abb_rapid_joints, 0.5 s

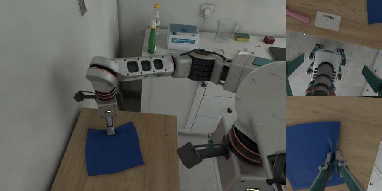R joints 86 29 -71 61 -143 123 150, 695 -289 919, -2 5 -100, 30 -95 -6, 5. L joints 123 9 -84 94 -102 120 -132, 418 -18 1136, 0 0 -100, 0 -100 0, 144. Torso joints 252. Camera 563 139 1551, 3 -70 -71, -100 -8 4
T_ROB_R: MoveAbsJ [86.4,29.1,-71.0,60.8,-143.0,123.1,149.7], vmax, fine, tool0;
T_ROB_R: g_MoveTo 5.5;
T_ROB_L: MoveAbsJ [122.6,8.8,-84.4,94.2,-101.6,119.7,-131.9], vmax, fine, tool0;
T_ROB_L: g_MoveTo 144.0;
Set_torso [251.6];

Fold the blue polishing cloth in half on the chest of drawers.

T_ROB_R: MoveAbsJ [88.7,28.1,-71.9,62.7,-143.3,125.9,151.2], vmax, fine, tool0;
T_ROB_R: g_MoveTo 0.0;
T_ROB_L: MoveAbsJ [122.7,8.8,-84.4,94.3,-101.6,119.7,-131.9], vmax, fine, tool0;
